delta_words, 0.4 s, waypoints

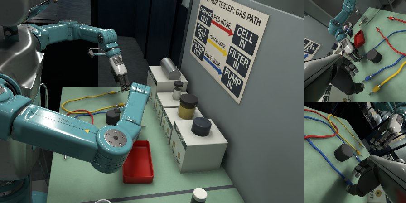R -6 619 863, 17 98 5, -28 0 96, 34, tips 15 22 124, 21 71 125, 4 71 125. L -79 540 1009, 16 98 11, -57 1 82, 33, tips 15 -23 124, 21 -71 125, 4 -71 125. Base. Camera 656, 6 51 86, 99 -11 0

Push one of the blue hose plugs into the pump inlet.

R down 17 tipright 1 close 1t501500499i500500500m500500500 L right 4 down 8 near 11 ccw 6 tipleft 1 open 1t500500500i500499500m500500500 B499501500
